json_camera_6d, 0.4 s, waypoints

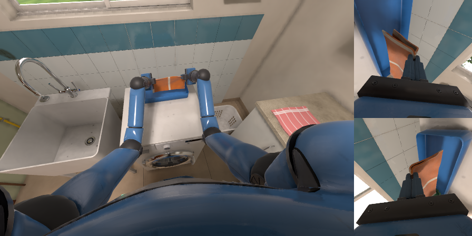R 43 -287 816, -42 -30 86, 10 92 37, 5. L -161 -254 797, 15 -38 91, -11 -92 -37, 4. Base. Camera 1574, 0 -54 -84
{"right": {"position": [0.043, -0.287, 0.816], "rotation": [0.900, -0.245, 0.361, 0.103, 0.924, 0.369], "gripper": 0.005}, "left": {"position": [-0.161, -0.254, 0.797], "rotation": [-0.982, 0.043, 0.183, -0.109, -0.923, -0.369], "gripper": 0.004}, "base": [0.000, 0.000, 0.000]}

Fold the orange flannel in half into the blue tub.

{"right": {"position": [0.032, -0.334, 0.859], "rotation": [0.897, -0.263, 0.356, 0.090, 0.896, 0.436], "gripper": 0.007}, "left": {"position": [-0.173, -0.301, 0.840], "rotation": [-0.985, 0.021, 0.174, -0.096, -0.896, -0.433], "gripper": 0.000}, "base": [0.000, 0.000, 0.000]}
